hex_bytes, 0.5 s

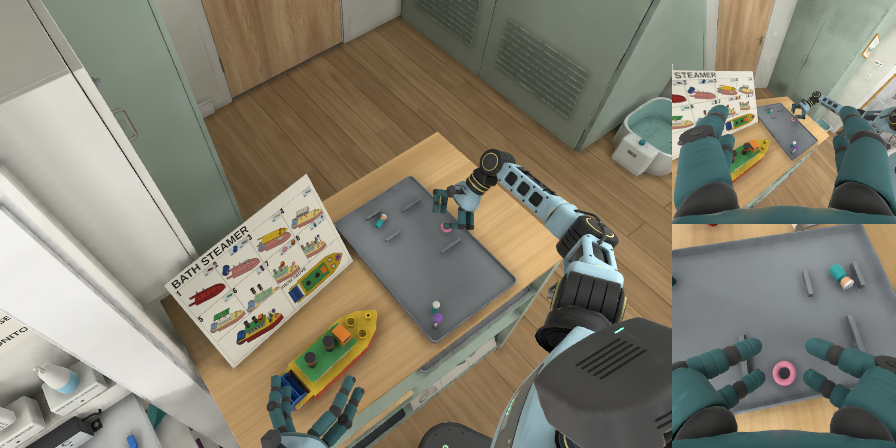R 221 1184 736, -57 78 -26, -42 0 91, 38, tips 19 -27 111, 19 27 111, -19 27 111, -19 -27 111. L -80 818 200, 20 18 96, 92 -38 -12, 112, tips 19 66 131, 19 -66 131, -19 -66 131, -19 66 131. Base. Camera 1241, -5 85 53, 100 6 0

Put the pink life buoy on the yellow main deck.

727800926800800800AA9800800800800800800800800800800800800800800800800800800000800800800800800800800800800800800800800800800
